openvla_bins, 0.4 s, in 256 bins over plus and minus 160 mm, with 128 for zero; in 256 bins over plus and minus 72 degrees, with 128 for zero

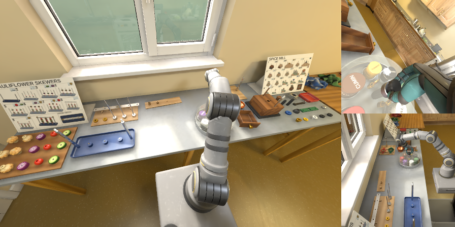R 283 -13 688, 0 66 75, 50 65 -57, 27, tips 14 19 104, 17 60 105, 4 58 105. Base. Camera 634, 0 -66 -75

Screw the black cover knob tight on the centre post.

128 127 128 128 117 116 96 126 114 131 128 138 130 128 135 129 128 128 128
